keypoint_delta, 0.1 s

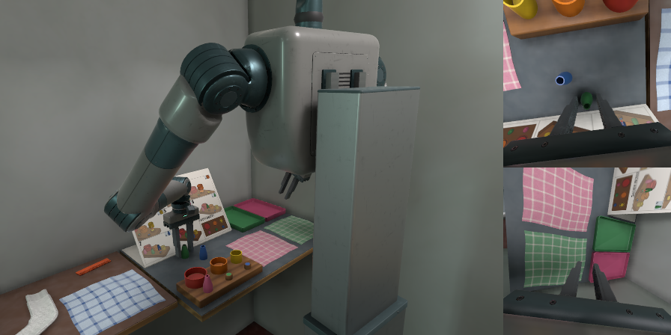R 135 490 1366, -31 90 31, -61 -44 66, 28. L -268 632 1135, 0 100 0, -71 0 -71, 44. Base. Camera 658, 0 26 97, 100 2 0

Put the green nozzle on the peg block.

R500500500 L500508500499500500499500500 B500500500
